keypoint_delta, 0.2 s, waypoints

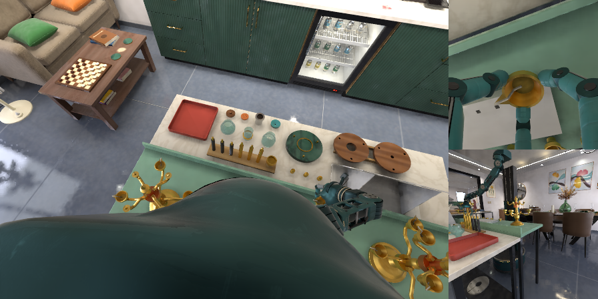R 422 850 186, 0 100 0, 41 0 -91, 40, tips 0 -28 152, 24 14 152, -25 14 152. Base. Camera 1719, 0 89 46, 100 0 0

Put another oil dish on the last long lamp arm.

R499486500506500487494500513t500512496i483490493m517491493 B500500500
